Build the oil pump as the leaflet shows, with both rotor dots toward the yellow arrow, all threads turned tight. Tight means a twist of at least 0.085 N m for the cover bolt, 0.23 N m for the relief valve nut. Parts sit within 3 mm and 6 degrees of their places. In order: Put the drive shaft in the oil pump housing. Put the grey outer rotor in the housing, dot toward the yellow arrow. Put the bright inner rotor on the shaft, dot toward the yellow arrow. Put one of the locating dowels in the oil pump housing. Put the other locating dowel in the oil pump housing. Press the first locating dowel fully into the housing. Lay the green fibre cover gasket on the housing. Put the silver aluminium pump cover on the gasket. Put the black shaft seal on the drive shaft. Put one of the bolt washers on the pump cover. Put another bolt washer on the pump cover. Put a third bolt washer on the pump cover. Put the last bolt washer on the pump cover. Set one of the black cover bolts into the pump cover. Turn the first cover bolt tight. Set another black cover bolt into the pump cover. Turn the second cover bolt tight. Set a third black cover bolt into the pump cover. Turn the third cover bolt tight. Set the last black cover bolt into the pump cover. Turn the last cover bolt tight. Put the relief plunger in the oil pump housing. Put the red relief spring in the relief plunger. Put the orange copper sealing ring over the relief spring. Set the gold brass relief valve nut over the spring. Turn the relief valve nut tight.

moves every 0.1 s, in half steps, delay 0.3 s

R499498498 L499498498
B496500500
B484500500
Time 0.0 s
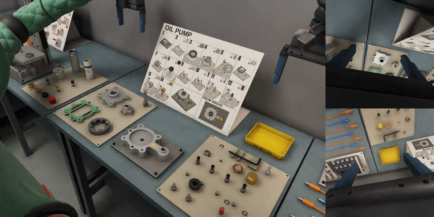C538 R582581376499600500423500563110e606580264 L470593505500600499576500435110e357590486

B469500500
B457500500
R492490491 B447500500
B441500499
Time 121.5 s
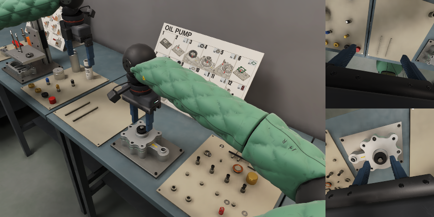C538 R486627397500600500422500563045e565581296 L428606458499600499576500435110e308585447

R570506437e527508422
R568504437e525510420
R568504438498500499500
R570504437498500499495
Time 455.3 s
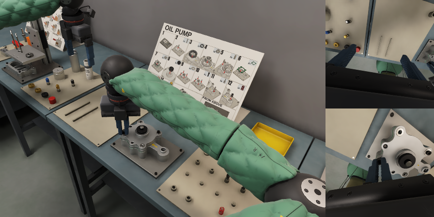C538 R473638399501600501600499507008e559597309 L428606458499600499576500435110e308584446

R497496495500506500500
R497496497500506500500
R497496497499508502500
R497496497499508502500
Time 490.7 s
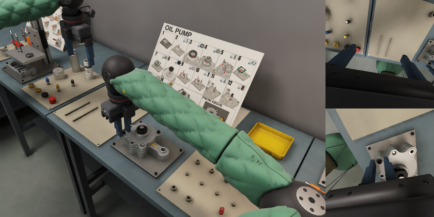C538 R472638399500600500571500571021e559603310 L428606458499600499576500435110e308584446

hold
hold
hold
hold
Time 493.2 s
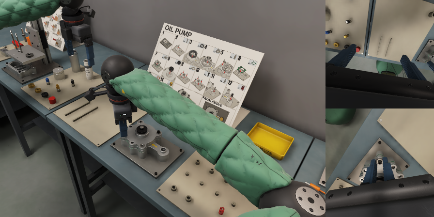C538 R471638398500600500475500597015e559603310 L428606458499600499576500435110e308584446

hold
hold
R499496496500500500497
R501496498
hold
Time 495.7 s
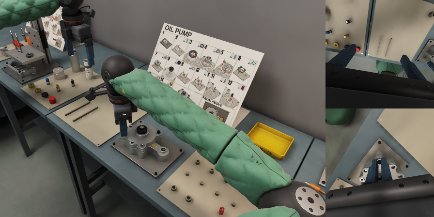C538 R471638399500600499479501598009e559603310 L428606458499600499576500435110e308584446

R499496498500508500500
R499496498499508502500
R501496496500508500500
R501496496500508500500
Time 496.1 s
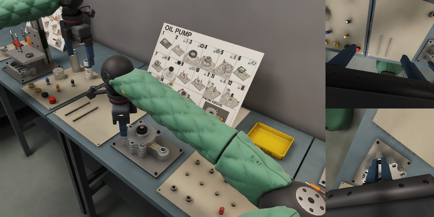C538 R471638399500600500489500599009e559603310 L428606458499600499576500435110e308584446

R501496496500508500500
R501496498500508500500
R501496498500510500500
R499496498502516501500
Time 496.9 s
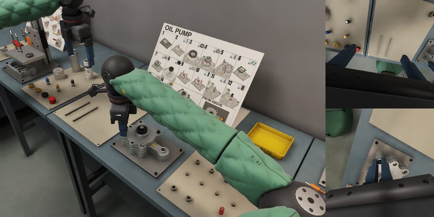C538 R471638399500600500503500600009e559604310 L428606458499600499576500435110e308584446

R499496498500522500500
R499496498500524500500
R499496498500522500500
R501496496500522500500
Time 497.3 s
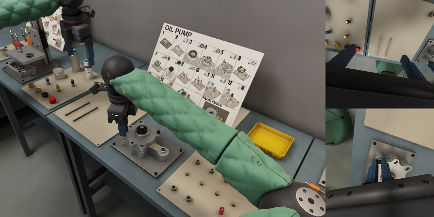C538 R472638399500600500520500598009e559604310 L428606458499600499576500435110e308584446

R501496496500524500500
R501496496502524501500
R501496498502522501500
R499496498500522500500
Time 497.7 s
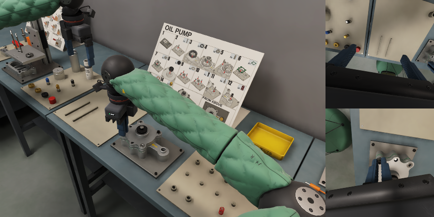C538 R472638399500600500535501594008e559604310 L428607458499600499576500435110e308584446

R499496498500522500500
R499496498500522500500
R501496498500524500500
R501496498500524500500
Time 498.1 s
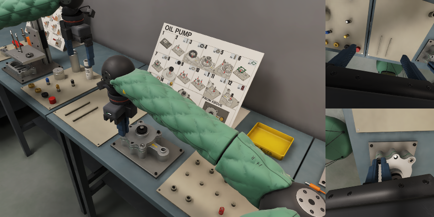C538 R472638399499600500550500587008e559604310 L428606458499600499576500435110e308584446

R501496498500520500500
R501496498500512500500
hold
hold
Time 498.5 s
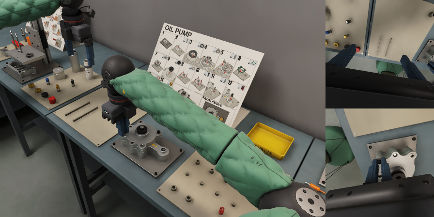C538 R472638399499600500563500577009e559604310 L428606458499600499576500435110e308584446

R501498498500500500507
hold
hold
hold
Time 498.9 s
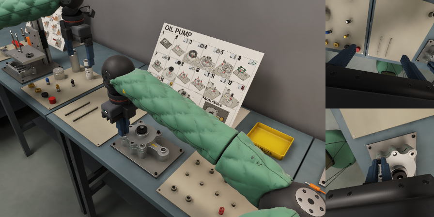C538 R472638399499600500566501575009e559604310 L428606458499600499576500435110e308584446

hold
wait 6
R499496496500492500500
R499496496500470500500
R501496498500448500500
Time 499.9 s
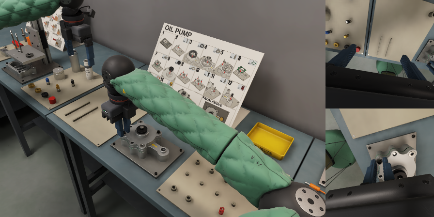C538 R472638399499600500566501575016e559604310 L428606458499600499576500435110e308584446

R501498498500436500500
R499498498500434500500
R499498498502436501500
R501496498502444501500
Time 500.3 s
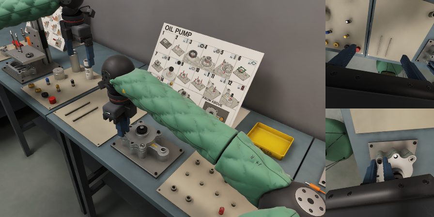C538 R472638399500600499539501592016e559604310 L428606458499600499576500435110e308584446

R501496496500466500500
hold
hold
hold
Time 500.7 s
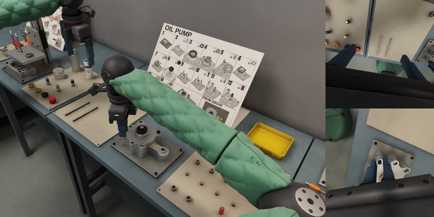C538 R471638399500600500503500600016e559604310 L428606458499600499576500435110e308584446

hold
hold
hold
R501498498500500500484
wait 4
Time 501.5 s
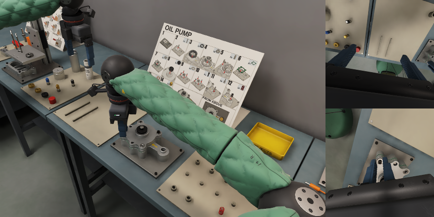C538 R471638399500600499502501600016e559604310 L428606458499600499576500435110e308584446

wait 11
R501496498
hold
hold
hold
hold
hold
hold
hold
hold
hold
R499496498500502500500
R499496498500512500500
R499496498500520500500
R501496498502520501500
R501496498502516501500
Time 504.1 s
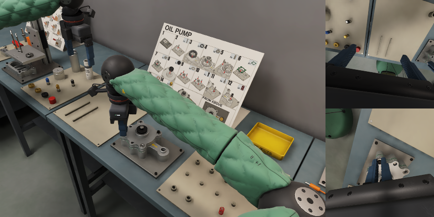C538 R471638399500600499503501600009e559604310 L428606458499600499576500435110e308584446

R501496498500512500500
R501496498500508500500
R499496498500508500500
R499496498500508500500
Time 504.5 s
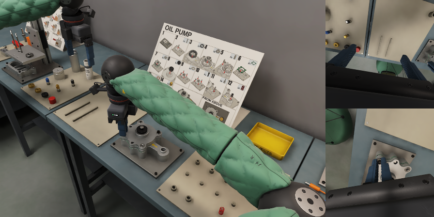C538 R471638399499600500516500599009e559604310 L428606458499600499576500435110e308584446

R501496498500508500500
R501496496500508500500
R501496496502508501500
R501496498500508500500
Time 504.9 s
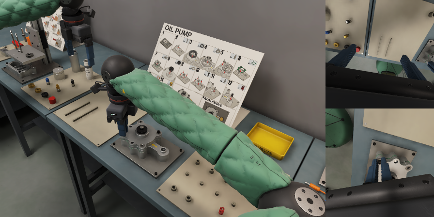C538 R471638399500600499521501598008e559604310 L428606458499600499576500435110e308584446

R499496498500514500500
R499496498500520500500
R501496498500522500500
R501496496500524500500
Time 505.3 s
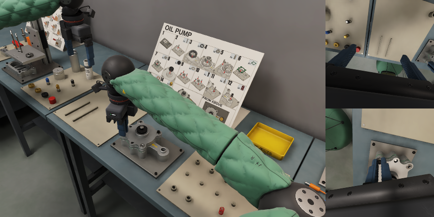C538 R472638399499600499527501596008e559604310 L428606458499600499576500435110e308584446

R501496496501524498500
R501496498500522500500
R499496498500516500500
R499496498500512500500
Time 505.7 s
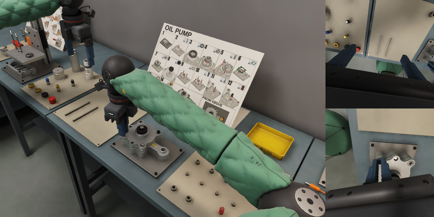C538 R472638399499600500542501591008e559604310 L428606458499600499576500435110e308584446

R499496498500508500500
R501496498500508500500
R501496498502508501500
R501498498500500500500
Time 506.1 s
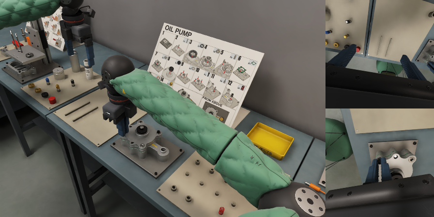C538 R472638399500600499551501586008e559604310 L428606458499600499576500435110e308584446

hold
hold
hold
hold
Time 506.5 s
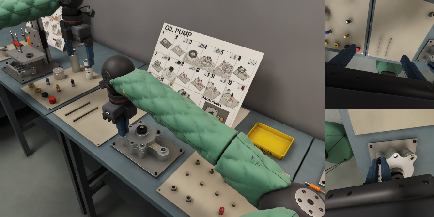C538 R472638399500600499553501585008e559604310 L428606458499600499576500435110e308584446

R501498498500500500514
R501498498500500500508
hold
hold
R499496496
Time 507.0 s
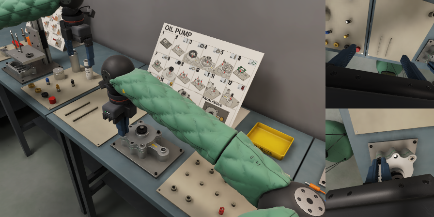C538 R472638399500600499553501585018e559604310 L428606458499600499576500435110e308584446

hold
hold
hold
hold
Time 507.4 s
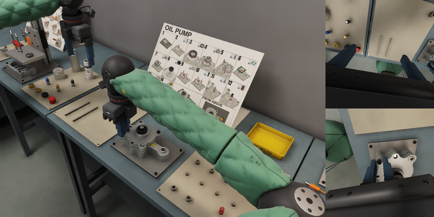C538 R472638399500600499553501585016e559604310 L428606458499600499576500435110e308584446

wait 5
R501496498502500501500
R500494500504500501500
hold
hold
R499498498501500498484
hold
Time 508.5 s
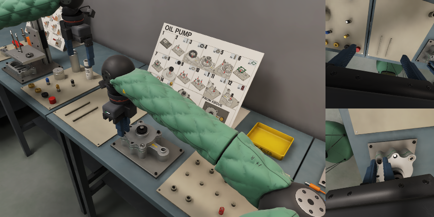C538 R472637399499600501553500585016e559604310 L428606458499600499576500435110e308584446

R501496498500500500500
hold
hold
hold
hold
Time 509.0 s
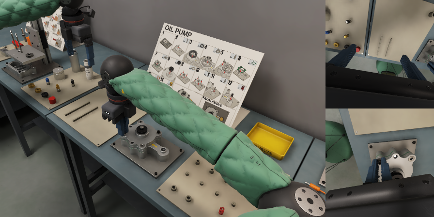C538 R472638399500600500553500585008e559604310 L428606458499600499576500435110e308584446

R501498498500502500500
R501498498500504500500
hold
R501498498500500500500
R501498498500498500500
hold
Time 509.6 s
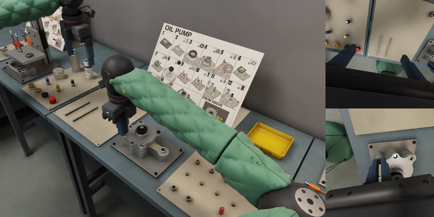C538 R472637399499600500554500584008e559604310 L428606458499600499576500435110e308584446

hold
hold
R501498498500500500515
R501498498500500500512
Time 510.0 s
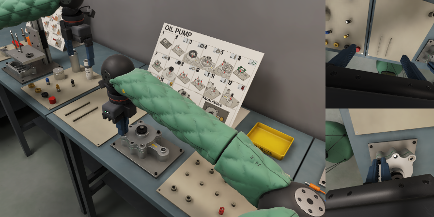C538 R472637399499600500553500585008e559604310 L428606458499600499576500435110e308584446

hold
hold
hold
hold
hold
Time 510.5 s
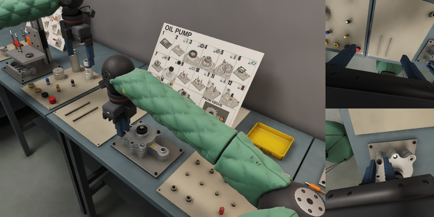C538 R472638399499600500553501585020e559604310 L428606458499600499576500435110e308584446

hold
R501488498e499490502
R501476498502502501500e502466499
R503456497502506499500e504444499
R510448493502508499500e504450495 Le512508503
R534456483500508500500
